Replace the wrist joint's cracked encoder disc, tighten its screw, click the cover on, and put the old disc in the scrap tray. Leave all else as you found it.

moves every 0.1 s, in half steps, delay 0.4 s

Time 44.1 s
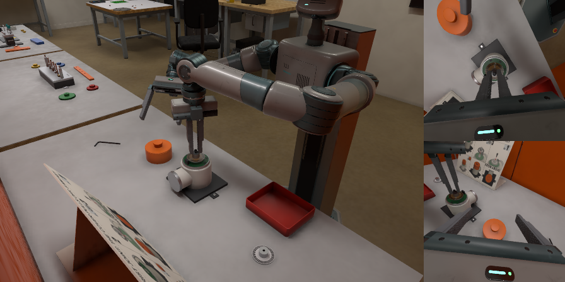C531 R453627493477555420404500527128e465634619 L487634455500600500599500513016e563579419

L502498502500652500500e490512504
L502498502500652500500
L502498502500652500500
L502498500500642500500
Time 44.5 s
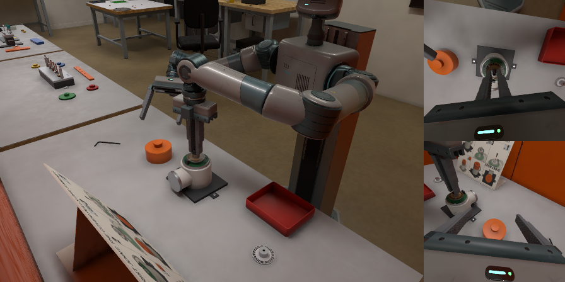C531 R453627493477555420404500527128e465634619 L487634455500600500577500436016e562582418

L502498500500604500500
L502498500500560500500
hold
hold
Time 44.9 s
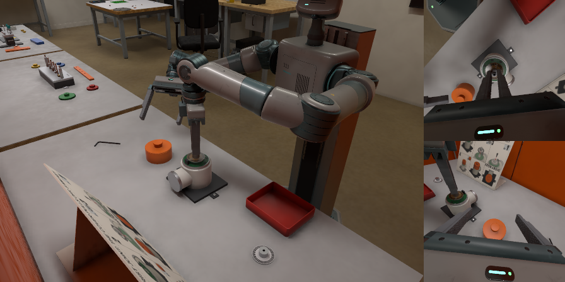C531 R453627493477555420404500527128e465634619 L487634455500600500504500400016e562583418

hold
hold
L502498500498454500484
L502498500498410500500e500492502
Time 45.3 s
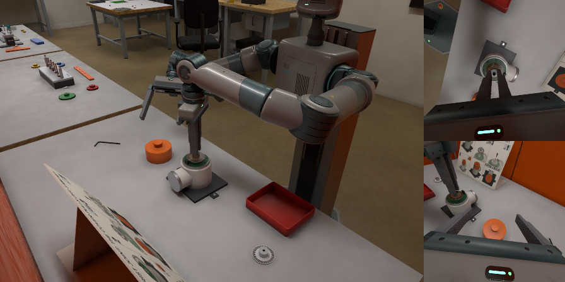C531 R453627493477555420404500527128e465634619 L487634455500600500470500405016e561585418

L502498502500374500500
L502498502500362500500
L502496502500356500500
L502496500500354500500
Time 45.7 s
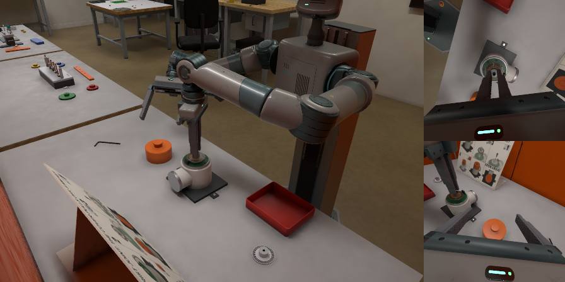C531 R453627493477555420404500527128e465634619 L487634455500600500479500402016e561585418

L502498500500354500500e502486502
L502498500500354502500
L502498502500354500500
L502498502500354500500
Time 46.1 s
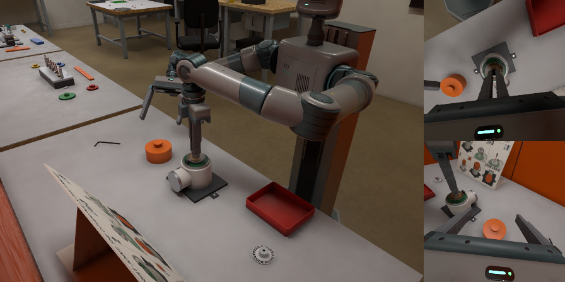C531 R453627493477555420404500527128e465634619 L487634455500600500552499414009e562583419

L502498502500354500500
L502498502500354500500
L502498502500354500500
L502498502500352500500e500482504
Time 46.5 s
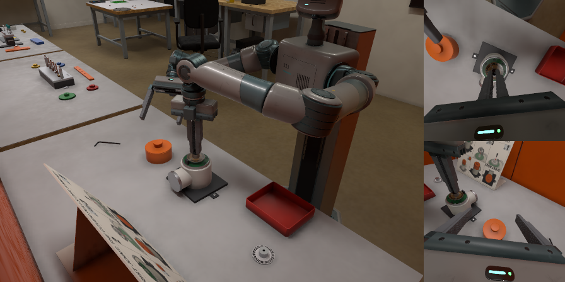C531 R453627493477555420404500527128e465634619 L487634455500600500598500478009e562580419

L502498502500352500500
L502498500500354500500
L502496500500354500500
L502496500498354500500
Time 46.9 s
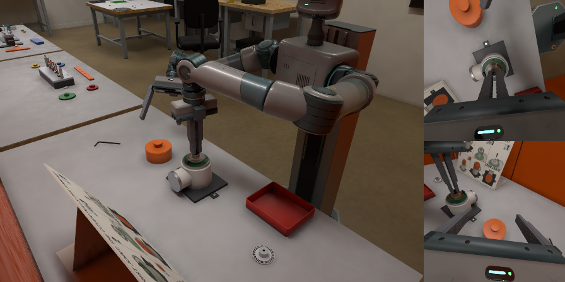C531 R453627492477555420404500527128e465634619 L487634455500600500584500555009e563579419

L502496500498354500500
L500496500498354500500
L500496500500352500500e498478508
L502498500500352500500
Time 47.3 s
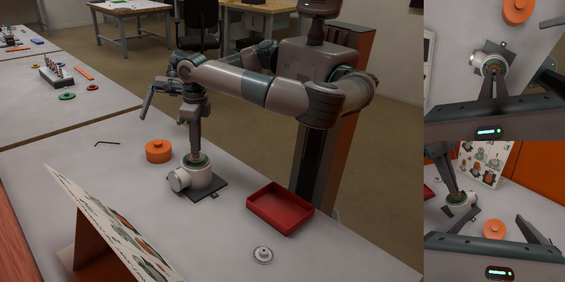C531 R453627493477555420404500527128e465634619 L487634455500600500518500598009e563576419

L502498500500354502500
L502498500498354500500
L502498500500354500500
L502496500500360500500
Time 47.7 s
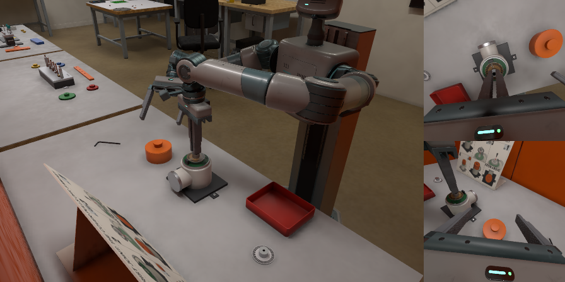C531 R453627493477555420404500527128e465634619 L487634455501600500442500581009e564573420

L502498500500398500500
L502498500500442500500
hold
hold
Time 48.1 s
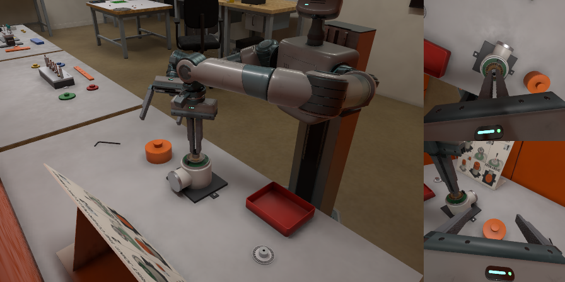C531 R453627493477555420404500527128e465634619 L487633455500600500403500524009e564569420

hold
hold
L502486500
L502474500
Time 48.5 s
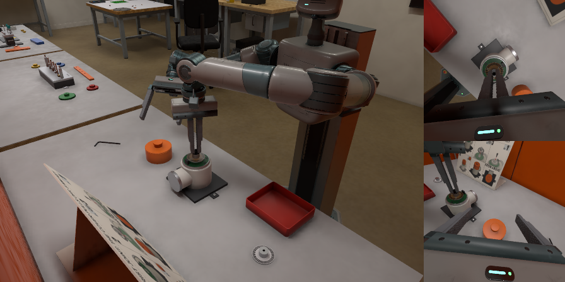C531 R453627493477555420404500527128e465634619 L487633455500600500402500480009e565567421

L502458500
L504448502
L504448502
L504454500
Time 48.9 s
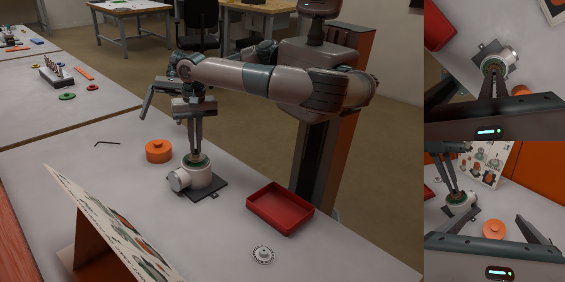C531 R453627493477555420404500527128e465634619 L487633455500600500402500479009e565567421

L510468490498504500500
L519484475500510500500
L536492449500522500500
R504498498500500500494 L552496424500532500500e555510460
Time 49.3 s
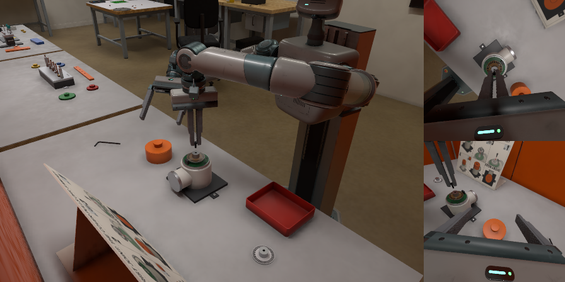C531 R453627493477555420404500527128e465634619 L487625455500600500402500479009e565564422

R514498492 L563498404500540500500e569514452
R527496481500502500482 L569498394500544500500
R553496462 L573498392500546500500
R576494446500504500480 L575498390500546500500
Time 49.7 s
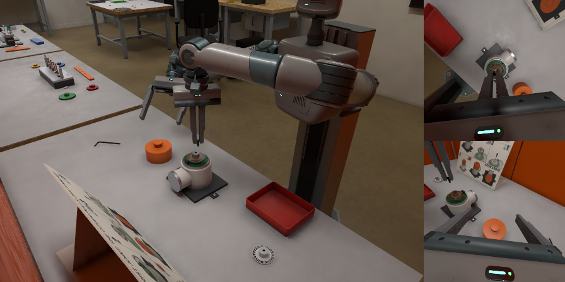C531 R453627493477555420404500527125e465634619 L490623450500600500401500487009e568563420

R594494431 L575498390500546500500
R604492425500506500481e502498386 L575498390498548500500
R608492423 L575500390498548500500
R610494421502506502484 L575500392498548498500
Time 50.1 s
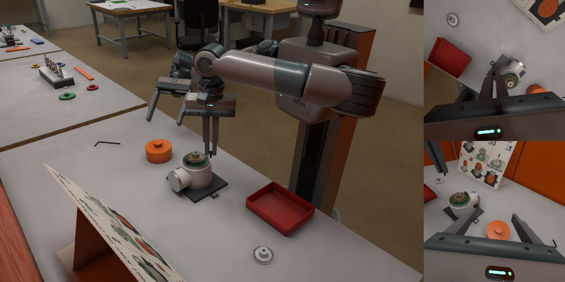C531 R458627489477555420404500528089e465634615 L500622433500600500401500511009e580565412

R600498421 L575508390500544498500
R588506419500504500494 L575520390500542498500
R562518424500504500500 L571540394500536500500
R538528429 L565560402498528500500e563540480
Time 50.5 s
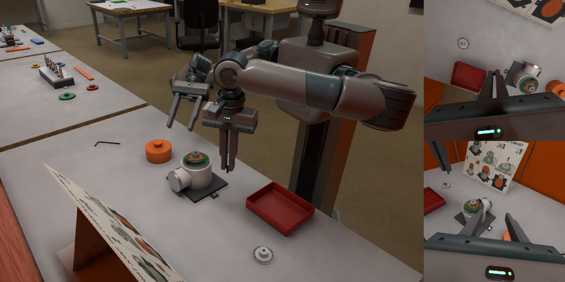C531 R474626477475555421405500531051e465634599 L511622415500600500407500536009e593569405

R514536438 L557582414498518500500e555544482
R500538448498500500497 L552598424e550546484
R493534458 L544604437
R491528468 L538602447
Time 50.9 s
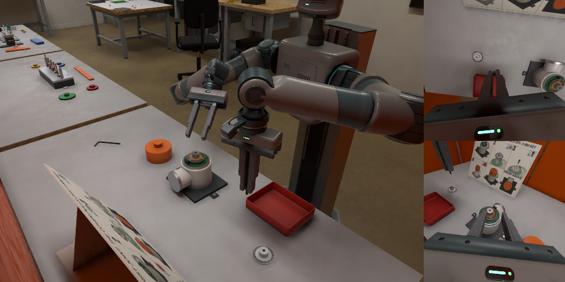C531 R487627463473556422406500533042e468635579 L523627398500600501417500556009e605574400

R493518480 L527586465
R496508490500500500500 L515566482
L506540494
R500498502 L502518500
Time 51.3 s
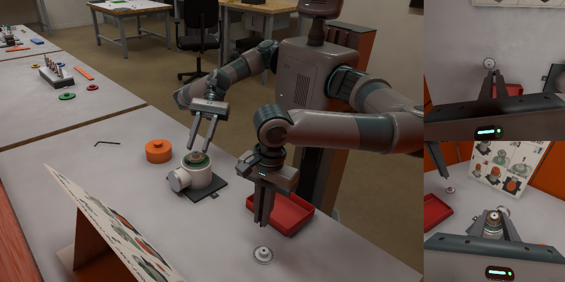C531 R487633455472556422406500533039e471638573 L530642385501600500420500561009e614581398

hold
R502498504500500500460
hold
R502498502
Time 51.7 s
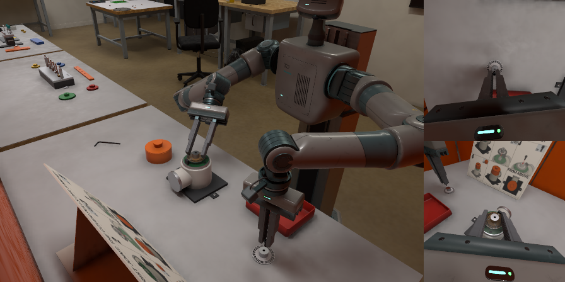C531 R486635452472556422406500533039e472639572 L533653381500600500421500561009e617587396

R502498502
hold
hold
hold
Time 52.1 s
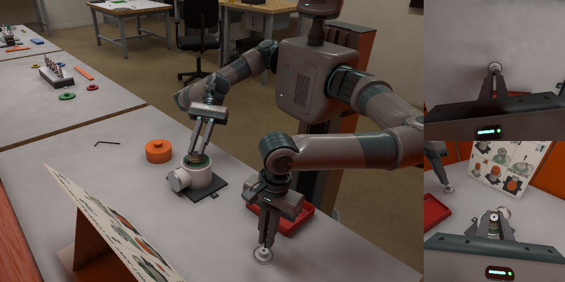C531 R486635453472556422406500533022e472639572 L533653381500600500421500561009e617587396

hold
L500496504
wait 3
L500500504
L498502504
L496506504
L496508502
L498510502
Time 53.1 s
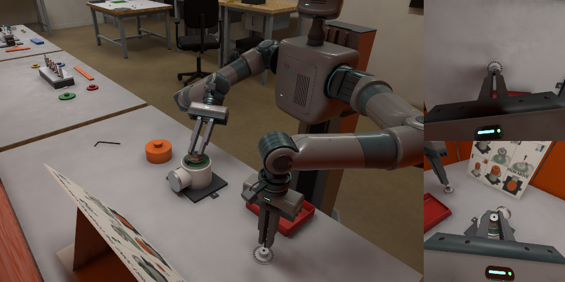C531 R486635453472556422406500533022e472639571 L533653381500600500420500561009e617587396

L498510502500500502500
L500510504
L500510504
L502510504
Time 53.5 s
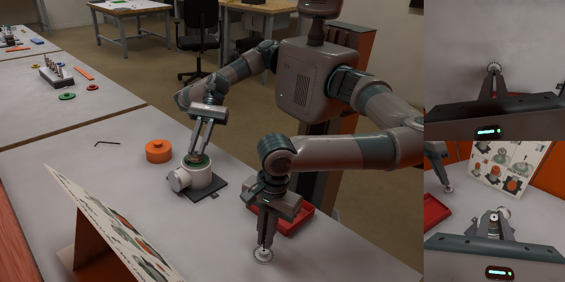C531 R486635453472556422406500533021e472639571 L532655382501600500420500561009e616587396

L502510502
L502510502
L500510502
L500508502
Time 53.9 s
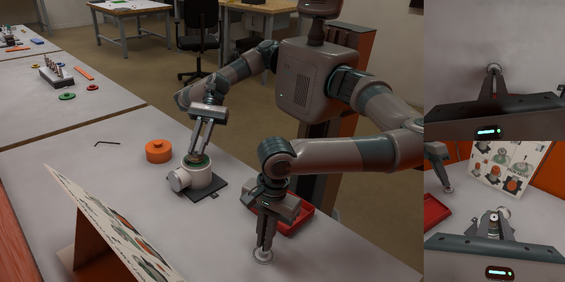C531 R486635453472556422406500533021e472639571 L532657382500600500420500561009e616588396

hold
hold
hold
hold
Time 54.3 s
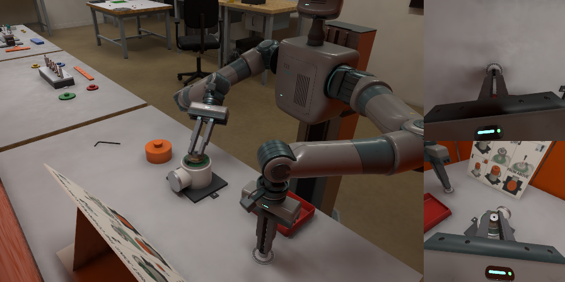C531 R486635453472556422406500533021e472639571 L532659382500600500420500561009e617589396

R502490502 L502498504500500500535
R502480502
R502460504
R496440506 L502496502498500500500
R475424517 L502496502496500502500
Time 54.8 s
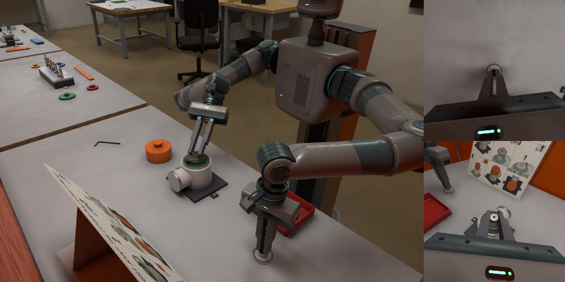C531 R486635453472556422406500533021e472639571 L532659382500600500420500561009e616590396

R447416528 L502496502492502506500
R423412540 L502496502484502512500
R409414549 L502496504477504521500
R402414553 L502496504471504525500
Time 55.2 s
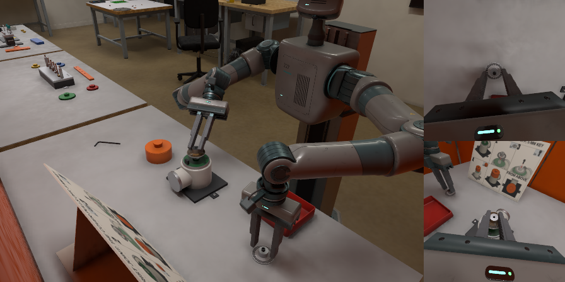C531 R486629453472556422406500533021e472636570 L532659382500600500420500561044e617590396

R400418553 L504496504467506529500
R398420553 L502494504465506531500
R396424555498498500500 L502494506465508531500
R394426555 L502492506467508531500
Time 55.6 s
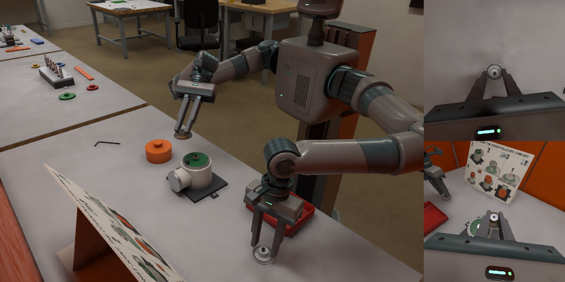C531 R474616458472556422406500533021e467627575 L532659382492599491421499562044e621590396

R392428557 L504490506467508529500
R392428557 L504490506467506529500
R392428557498498502500 L504490506465506531500e552514508
R396430555 L504490508465506531500e550516508
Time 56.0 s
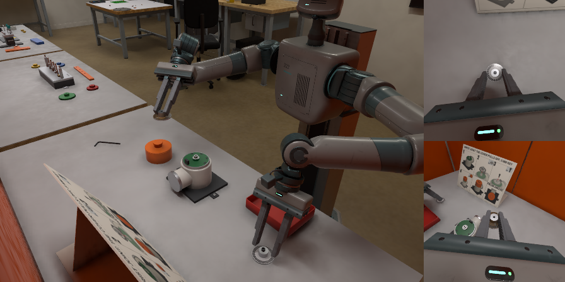C531 R458604467473556422405500533021e463619584 L533659382476593473424499565044e633592396

R402434553 L504488508465508531500
R419446543500500500500 L504488508467508529500
R441460532500500500500 L506488508469508527500
R467476519 L504488508475506523500
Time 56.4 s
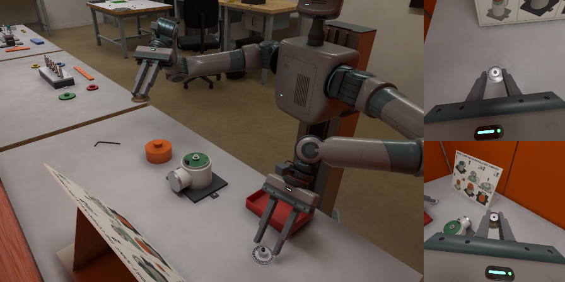C531 R440593475474556421405500531021e460612592 L533658382460582458426499567044e643595397

L504492508483504517500
L500494506488502510500
L500496504
hold
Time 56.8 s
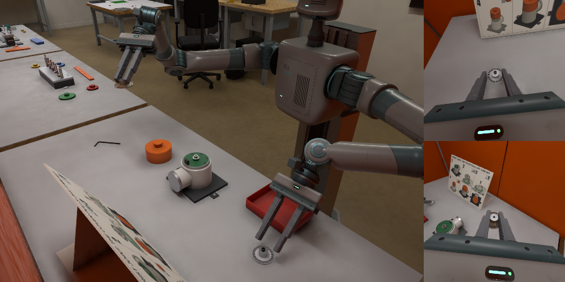C531 R428585481475556421405500531021e459606595 L534657383447565446429500570044e651599398

hold
hold
R502498504500498500500
hold
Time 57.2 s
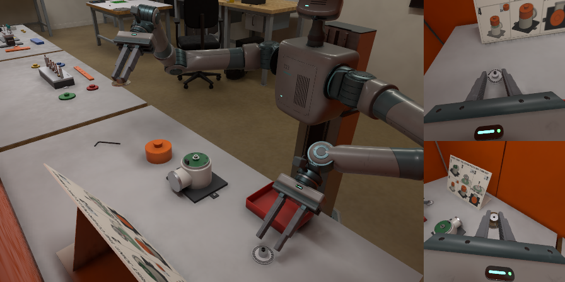C531 R427584482474556421405500531021e459605596 L534656383443559443430500571044e653600399

hold
hold
hold
hold
R500496504
